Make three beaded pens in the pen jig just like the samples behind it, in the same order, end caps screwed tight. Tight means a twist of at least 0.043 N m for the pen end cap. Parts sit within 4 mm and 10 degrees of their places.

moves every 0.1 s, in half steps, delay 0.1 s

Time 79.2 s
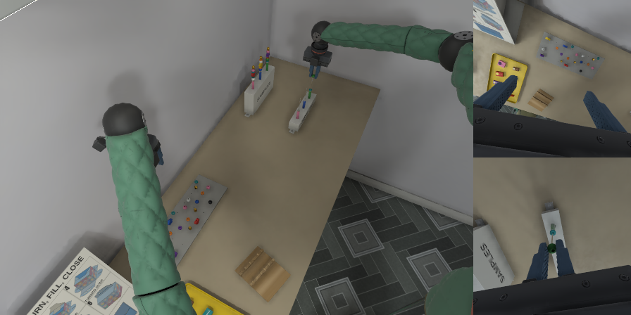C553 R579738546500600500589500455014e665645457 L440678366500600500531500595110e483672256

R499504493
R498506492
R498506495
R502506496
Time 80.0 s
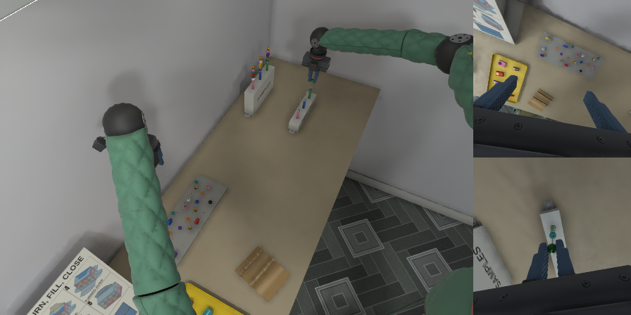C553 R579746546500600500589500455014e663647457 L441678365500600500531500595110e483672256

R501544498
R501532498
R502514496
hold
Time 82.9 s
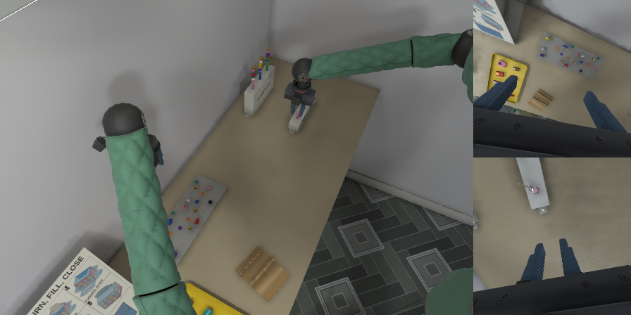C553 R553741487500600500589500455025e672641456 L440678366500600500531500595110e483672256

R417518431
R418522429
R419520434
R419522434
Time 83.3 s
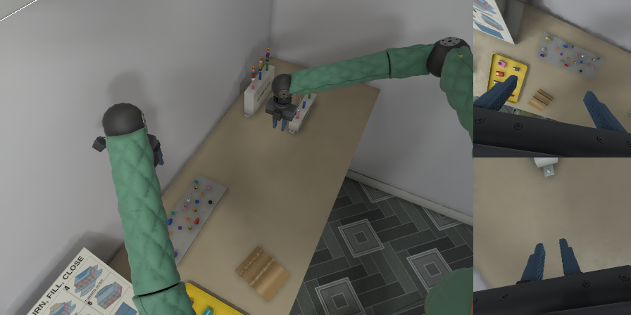C553 R535746472500600500589500455025e658650458 L440678365500600500531500595110e483672256

R419522434
R419520434
R419520434
R413520433
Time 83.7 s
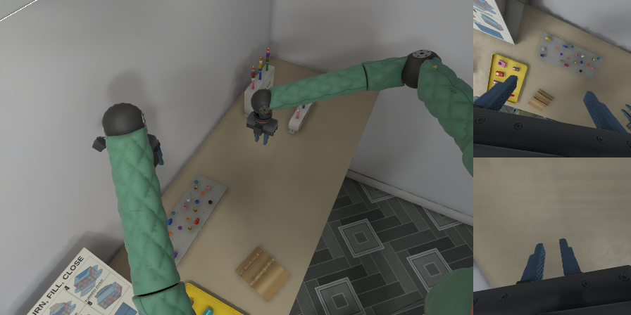C553 R517751458500600500589500455025e642660457 L440678366500600500531500595110e483672256

R415518434
R416520433e400544476
R418522433
R419520434
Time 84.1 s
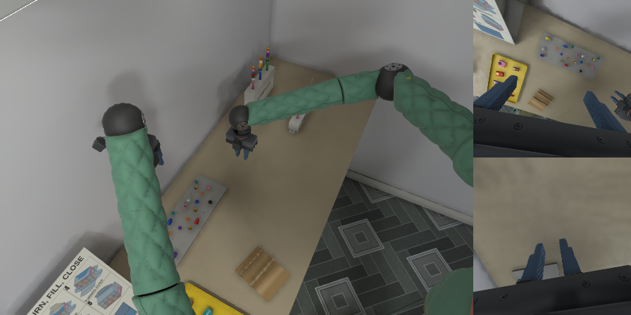C553 R497757444500600500589500455025e623669454 L440678365500600500531500595110e483672256

R420518433
R419518434
R419520434
R419522432e402534450
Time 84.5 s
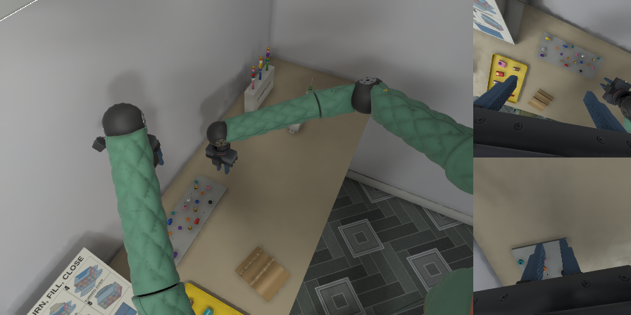C553 R479762430500600500589500455025e605677447 L440678365500600500531500595110e483672256

R424524439e407530448
R430524445e411530446
R452528459
R476524478
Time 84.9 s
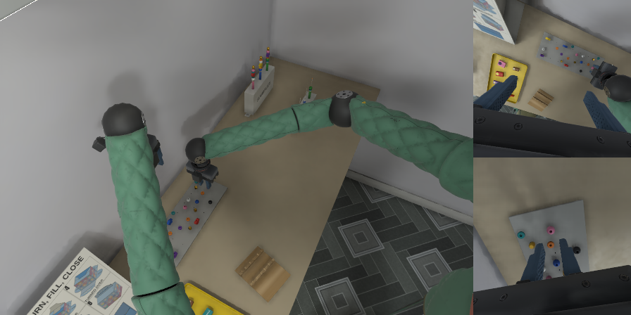C553 R462768417500600500589500455025e587683438 L440678365500600500531500595110e483672256

R491514491
hold
hold
R502496496
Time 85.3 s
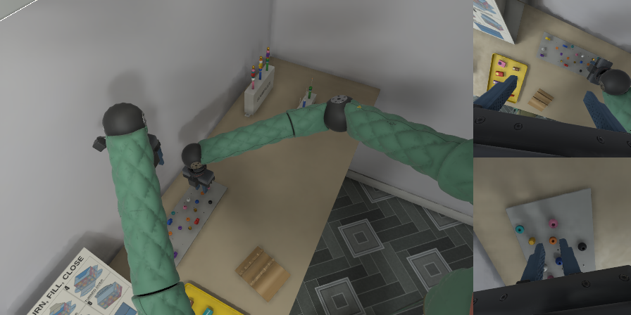C553 R460772416500600500589500455025e583685435 L441678366500600500531500595110e483672256

R502498496
R500508496
R500516496
R502522496
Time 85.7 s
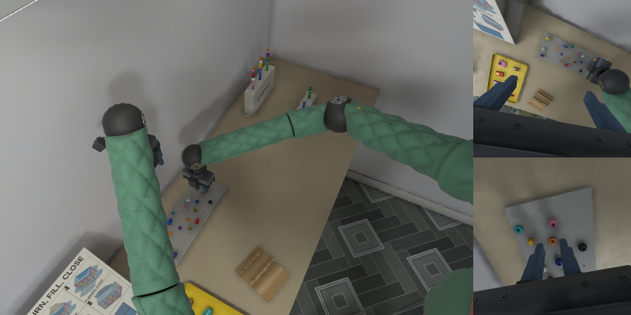C553 R460773415500600500589500455025e583686434 L440678365500600500531500595110e483672256

R502520496
R502512496
R504504497
hold
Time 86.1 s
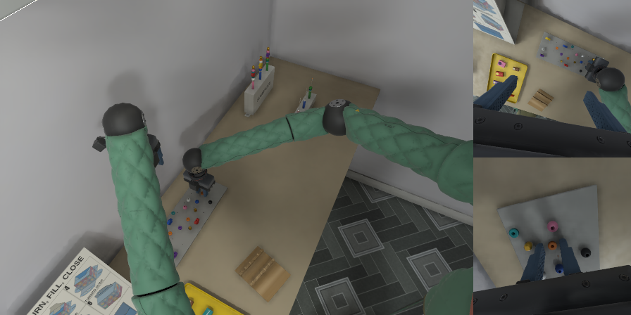C553 R460778415500600500589500455025e582688433 L440678366500600500531500595110e483672256

hold
R501496498500500500485
hold
hold
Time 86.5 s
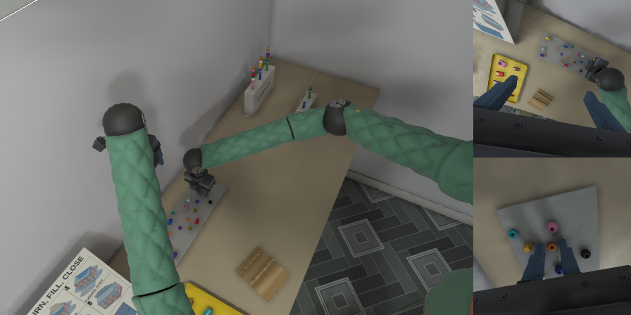C553 R461778415500600500589500455013e582688433 L441678365500600500531500595110e483672256

hold
R501492498
R502474496
R502456496
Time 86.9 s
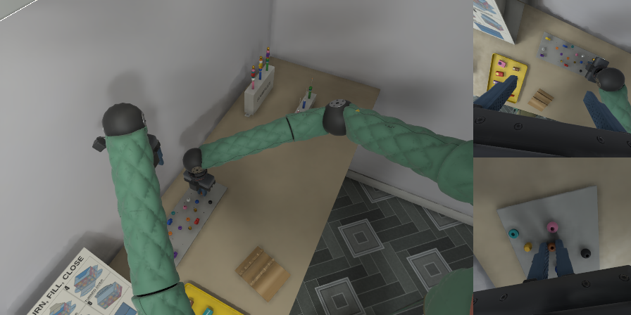C553 R460777415500600500589500455013e582688433 L440678366500600500531500595110e483672256

R501450498
R499454497
R501472498
hold
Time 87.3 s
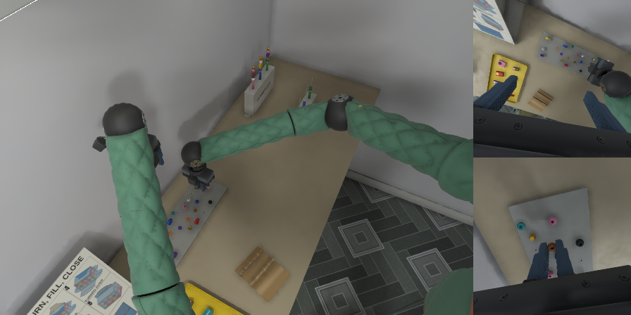C553 R460768415500600500589500455013e583685435 L441678365500600500531500595110e483672256

hold
hold
hold
R521490511
R542482527e523490517
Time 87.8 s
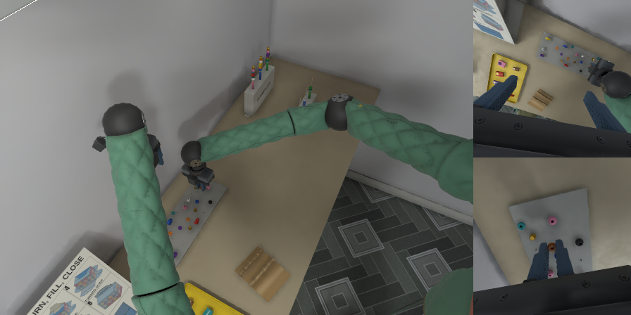C553 R461768415500600500589500455013e583685435 L440678366500600500531500595110e483672256

R562476544e544482528
R575472556
R581472561
R582472559
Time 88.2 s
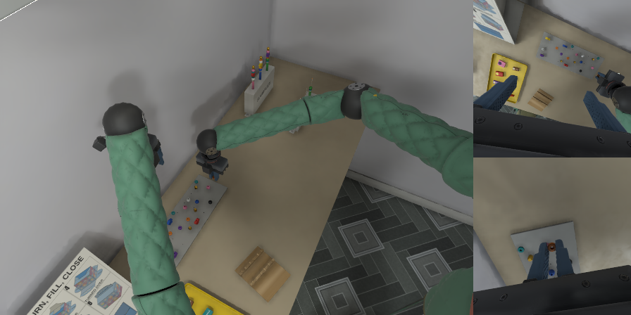C553 R475763427500600500589501455013e596680443 L441678366500600500531500595110e483672256

R583470560
R581472557
R583472560
R585472561e566468521
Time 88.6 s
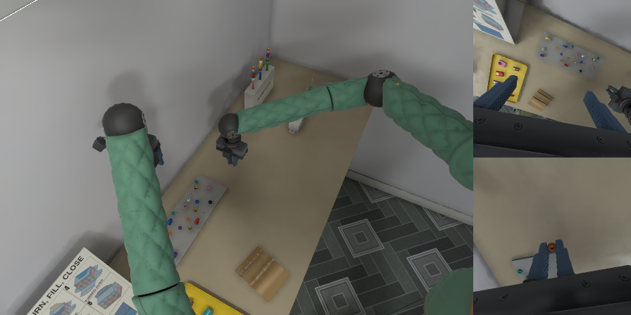C553 R493758440500600500589500455013e614674451 L440678365500600500531500595110e483672256

R583472560e565466519
R583472562
R583472560
R585472561
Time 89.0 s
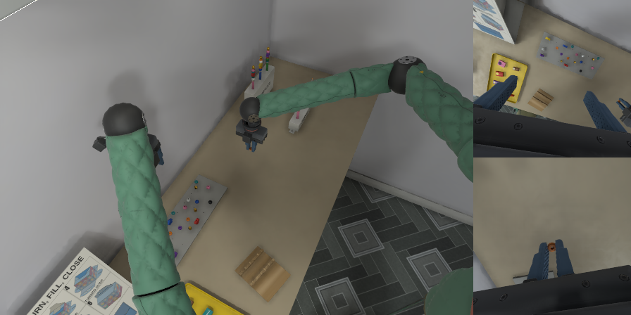C553 R511752454500600500589500455013e632665456 L441678366500600500531500595110e483672256

R585472561
R582472559
R583472560
R583472558
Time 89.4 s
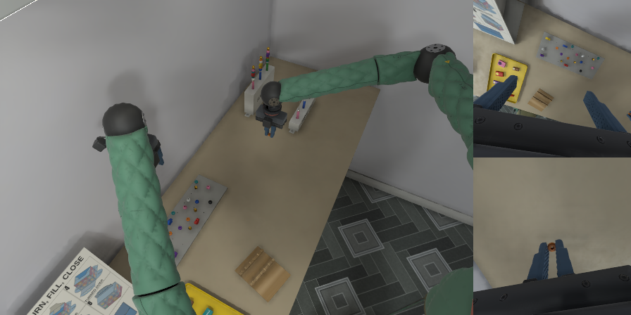C553 R530747468500600500589500455013e650656458 L441678366500600500531500595110e483672256

R583470560
R581472561
R580474563
R582474564
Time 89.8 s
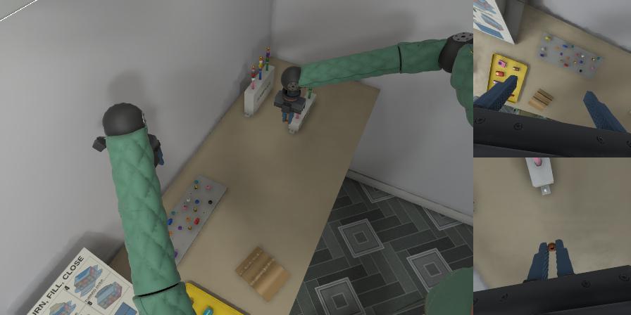C553 R548742482500600500589500455013e665646457 L441678365500600500531500595110e483672256

R578474566
R573474571
R571476576
R567480579
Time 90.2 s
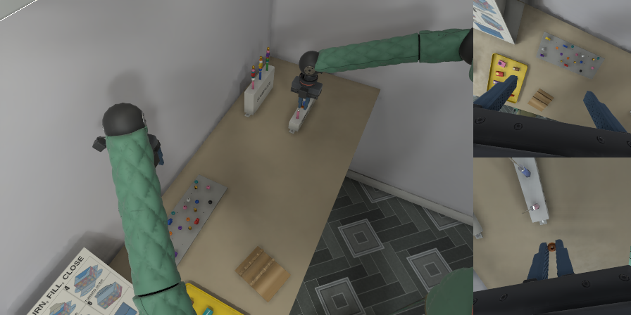C553 R564737498500600500589500455013e676638455 L441678365500600500531500595110e483672256

R555484584
R544488592
R533492595
R530494597
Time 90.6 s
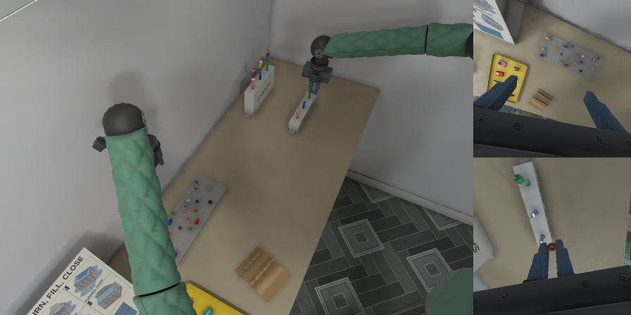C553 R575735518500600500589500455013e679635455 L441678365500600500531500595110e483672256

R522496600
R510498596
R499500574e425548512
R495500547
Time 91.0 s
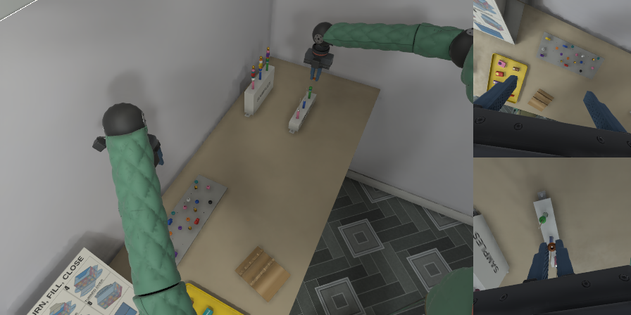C553 R579735539500600499589500455013e671641456 L440678366500600500531500595110e483672256

R496496525
hold
R501494498
hold
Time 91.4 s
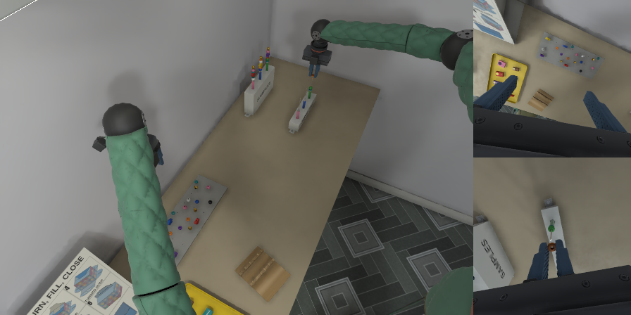C553 R578736544500600500589500455013e666644457 L440678366500600500531500595110e483672256

hold
R501498498
hold
hold
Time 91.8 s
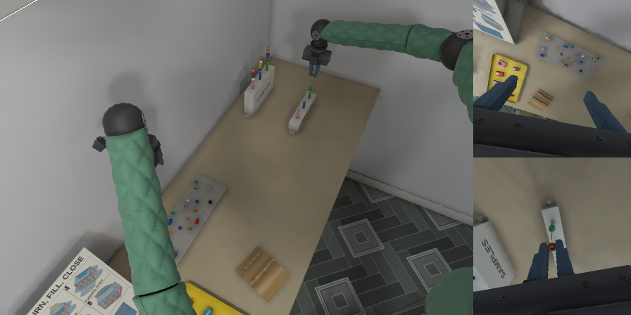C553 R578736545500600500589500455013e666644457 L441678366500600500531500595110e483672256

hold
hold
R503494495
hold
hold
